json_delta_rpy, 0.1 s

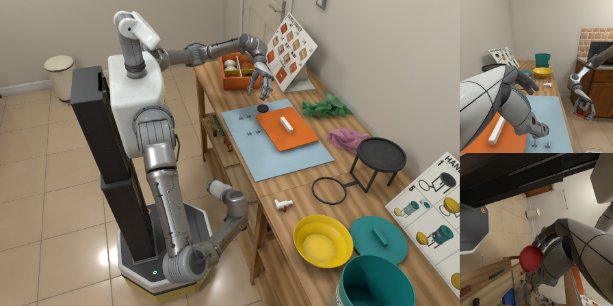R 293 -159 777, 33 55 -77, -69 70 19, 53, tips 13 15 134, 26 85 135, 7 84 135, -11 44 64. L 530 106 1059, -48 -46 -75, -39 87 -29, 75, tips 11 -5 134, 25 -97 136, 7 -96 136, -11 -43 71. Base. Camera 83 -1002 1919, 20 66 -72, 96 -28 0

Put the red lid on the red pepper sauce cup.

{"right": {"position": {"x": 3.6, "y": 5.0, "z": 21.7}, "rotation": {"roll": 1.0, "pitch": -3.8, "yaw": 2.6}, "grip": 0.37}, "left": {"position": {"x": 2.6, "y": -3.1, "z": 2.8}, "rotation": {"roll": -0.7, "pitch": 2.3, "yaw": 1.7}}}
